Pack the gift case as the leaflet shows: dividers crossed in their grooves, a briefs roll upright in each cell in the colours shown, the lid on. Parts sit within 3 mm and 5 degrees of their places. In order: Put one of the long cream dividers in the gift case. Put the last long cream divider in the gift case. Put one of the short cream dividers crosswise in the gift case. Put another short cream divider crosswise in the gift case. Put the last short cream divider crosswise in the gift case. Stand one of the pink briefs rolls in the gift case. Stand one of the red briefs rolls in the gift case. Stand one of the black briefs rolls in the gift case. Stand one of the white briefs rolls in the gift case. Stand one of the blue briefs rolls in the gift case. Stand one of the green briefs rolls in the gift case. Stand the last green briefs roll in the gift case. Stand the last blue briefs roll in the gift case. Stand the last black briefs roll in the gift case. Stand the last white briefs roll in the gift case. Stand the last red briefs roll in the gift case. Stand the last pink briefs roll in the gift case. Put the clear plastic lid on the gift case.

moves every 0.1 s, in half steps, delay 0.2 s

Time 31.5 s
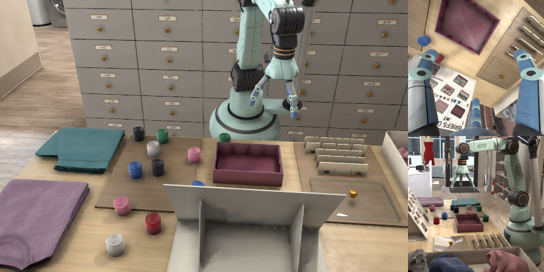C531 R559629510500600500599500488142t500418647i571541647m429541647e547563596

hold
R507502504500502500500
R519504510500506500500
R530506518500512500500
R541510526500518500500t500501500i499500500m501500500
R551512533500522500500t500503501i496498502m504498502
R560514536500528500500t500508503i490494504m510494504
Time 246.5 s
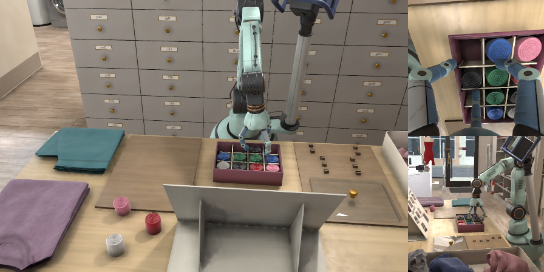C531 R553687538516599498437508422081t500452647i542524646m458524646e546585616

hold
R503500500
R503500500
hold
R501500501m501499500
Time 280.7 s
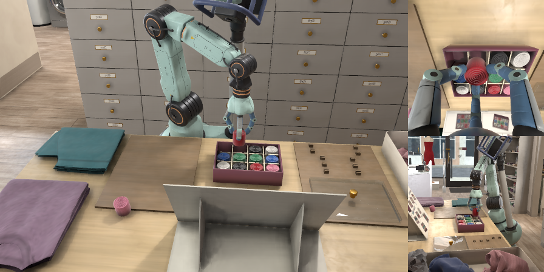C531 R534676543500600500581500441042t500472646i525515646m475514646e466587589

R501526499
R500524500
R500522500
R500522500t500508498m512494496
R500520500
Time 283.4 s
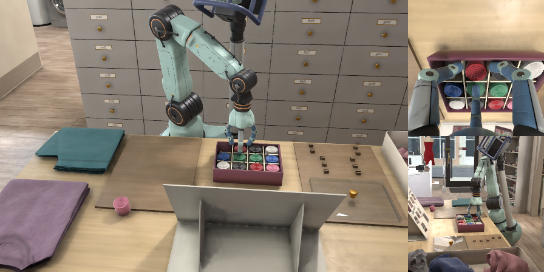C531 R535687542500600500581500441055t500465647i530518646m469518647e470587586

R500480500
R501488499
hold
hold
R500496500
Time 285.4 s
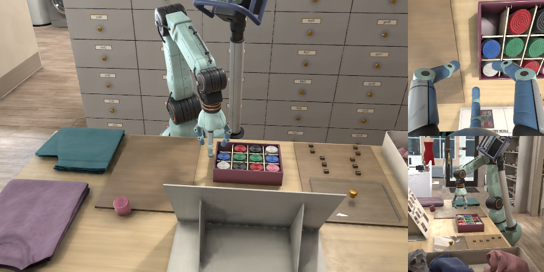C531 R501675516501600510579505438068t500458647i536521646m464521647e475586590

R420496436507504501500
R420498433507504501500
R420502433509502503500
R418502435509502503500
R418502435507504501500
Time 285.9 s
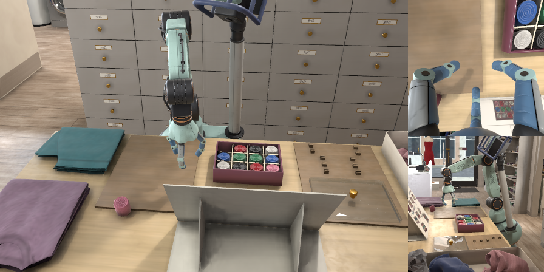C531 R479674499502598518577509437068t500458647i536521646m464521647e479589574

R418502435507504501500
R421504435506502503500
R421506435504502501500
R420506436506502500500
R420506436506502500500
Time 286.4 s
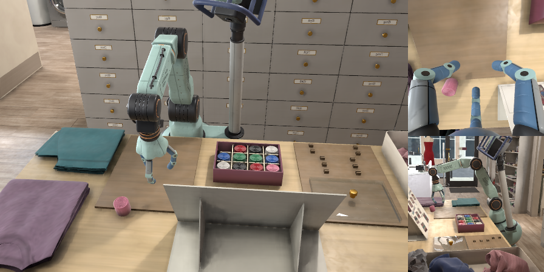C531 R460674483503597523575513436068t500458647i536521646m464521647e473598553

R423508439
R427510443
R440522458
R454536472
R474546492
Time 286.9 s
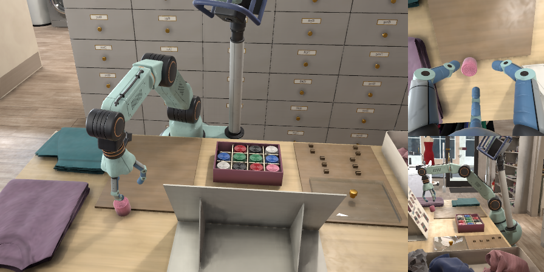C531 R439677468504596526575514435068t500458647i536521646m464521647e463614535

R493552507
R502548513
R502540510
R502530507
R501522504
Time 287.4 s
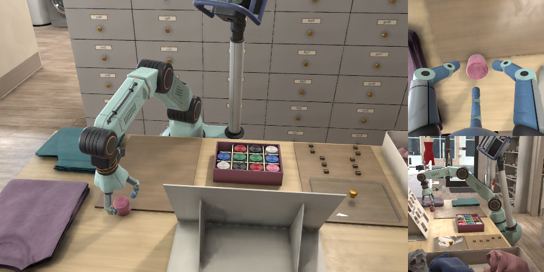C531 R436689469503597526575515435068t500458647i536521646m464521647e462616534

R501512501
hold
hold
hold
R500498500t500502500i497498500m503498500
R501498499t500506499i493496499m508496498
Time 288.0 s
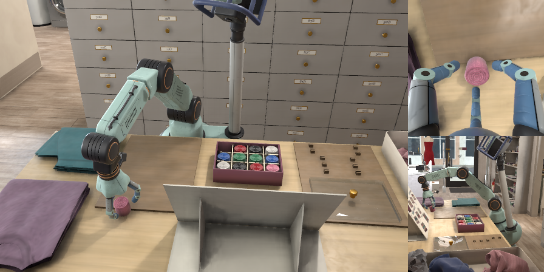C531 R437692469503597526575515435068t500458647i536521646m464521647e462615534

R501498499t500505500i496498500m505497500
Rt500505500i496498500m504498500
Rt500504501i497498501m503498501
Rt500504500i496498500m504498500
Rt500505500i496498500m504498500
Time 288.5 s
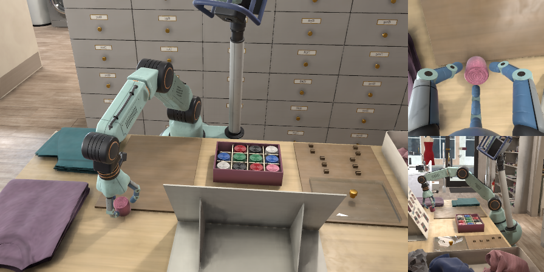C531 R437692469503597525575515435053t500465647i530517647m471517647e462615534

Rt500505500i496497500m504497500
Rt500505500i496497500m504497500
Rt500505500i496497500m504498500
Rt500501500i499499500m501500500
Rt500504498i495497498m505497498
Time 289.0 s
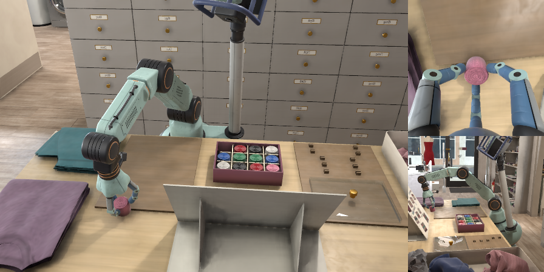C531 R437692469503597525575515435044t500470647i527515647m475514647e462615534

Rt500507497i490494496m509495496
Rt500510496i487493495m512493495
Rt500509497m511494496
Ri489493496
hold
hold
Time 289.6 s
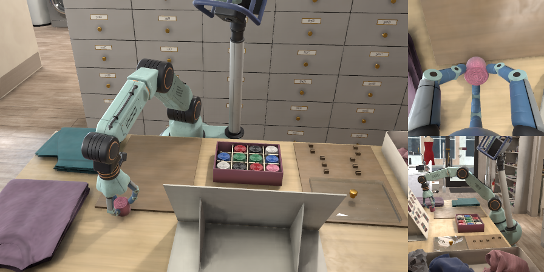C531 R437692469503597525575515435042t500471646i526515646m476514646e462615534

R499488496
R498474493
R500462492
R500448492
R504434499
R514430511500502500500
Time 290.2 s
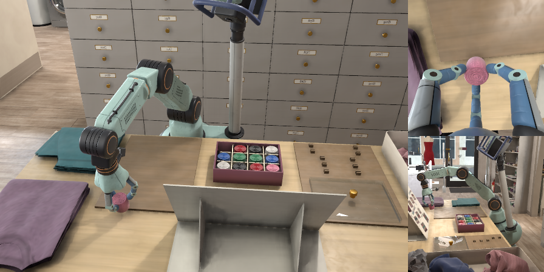C531 R437682467503597525575515435042t500471646i526515646m476514646e462616533

R540446533497504500500
R563468553494504500500
R573480565493504502500
R573486568493504502500
R572490567493504502500
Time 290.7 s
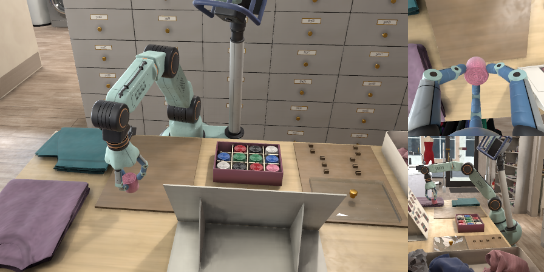C531 R449672477503598521573512432042t500471646i526515646m476514646e469602548

R572492567493506502500
R570494568493506499500
R572494570493506499500
R573496568493506502500
R573498568493504502500
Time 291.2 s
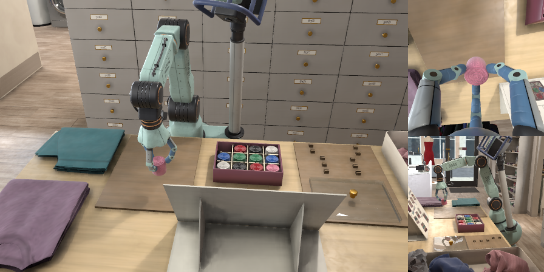C531 R469670496503599514569508428042t500471646i526515646m476514646e478590572

R570498568492504500500
R569496570492506500500
R569498570493506502500
R573500568494504500500
R573500565494504500500
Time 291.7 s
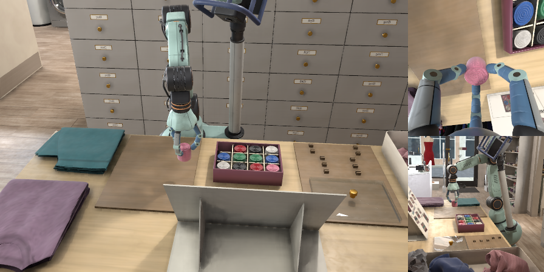C531 R488670515500600505565504424042t500471646i526515646m476514646e476585595

R572500567496504499500
R570502563496504499500
R567504557
R560506550
R552508545501500499500
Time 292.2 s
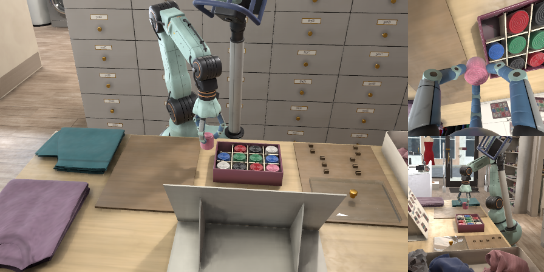C531 R509670534499600500563500422042t500471646i526515646m476514646e464587605

R544512540
R539514535
R531518525
R523522517
R511522508
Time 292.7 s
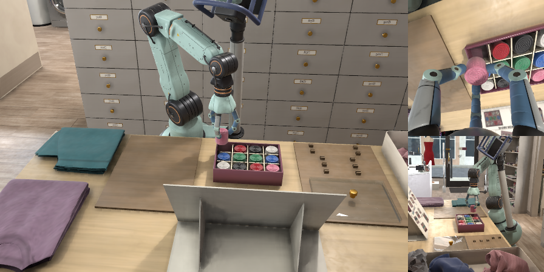C531 R519674543500600500563500422042t500471646i526515646m476514646e458588601

R503520503
R501522501
R501524501
R501524499
R501522499
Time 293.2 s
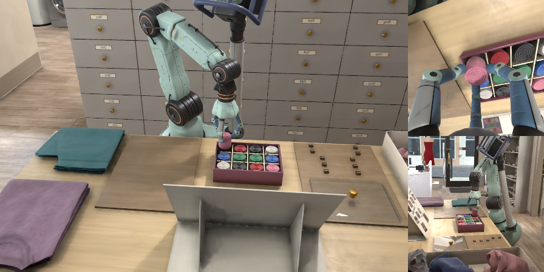C531 R521681544500600500563500422042t500471646i526515646m476514646e460588598

R500522500
R499520499i489492495m510493496
R499514499
R500510500
R500508500
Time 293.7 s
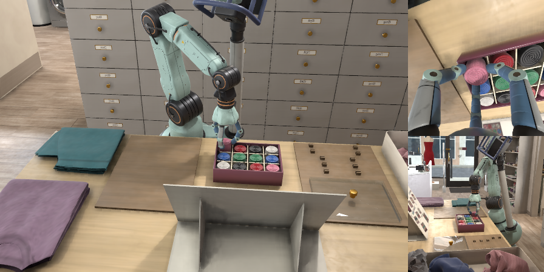C531 R521686544500600500563500422042t500471646i525515646m476513646e462587597

R500506500
hold
hold
R499500499
R499500496
hold
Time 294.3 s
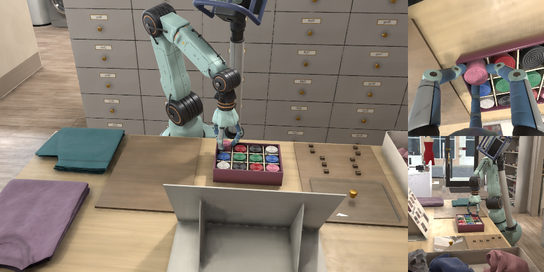C531 R521687544500600500563500422041t500471646i525515646m476513646e462587596

Rt500506498i492494497m508496497
Rt500502499i497498499m503499499
R499498499t500499500i501501500m499500500
Rt500497500i503501500m497501500
Rt500495500i503502500m496502500
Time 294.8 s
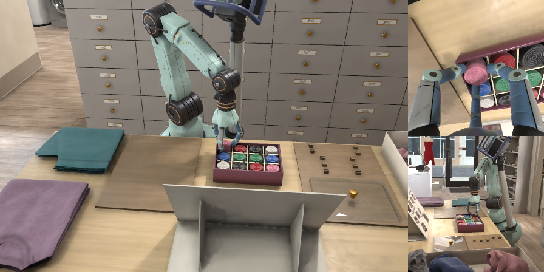C531 R521687543500600500563500422043t500471646i526515646m475514646e463587596

R499500501
Rm498501500
Rt500497501
hold
R500494500
